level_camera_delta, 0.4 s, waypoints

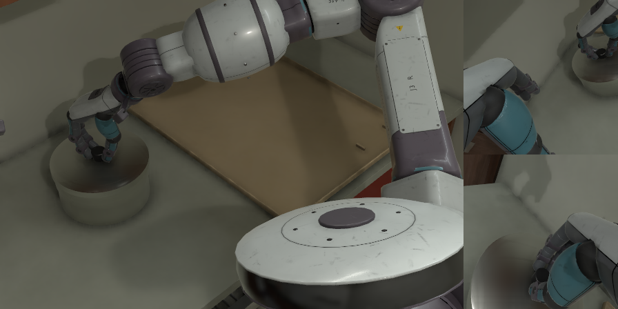R -268 924 1055, -1 100 1, -92 -1 39, 18, tips 22 39 153, 30 77 154, 6 77 154. L -421 784 823, 0 100 0, 25 0 -97, 119, tips 21 14 152, 30 -130 154, 6 -130 154. Base. Camera 1047, 0 66 75, 100 0 0

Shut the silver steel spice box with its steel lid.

R500503500500500500485t504525491i498483494m501491496 L500500500 B500500500
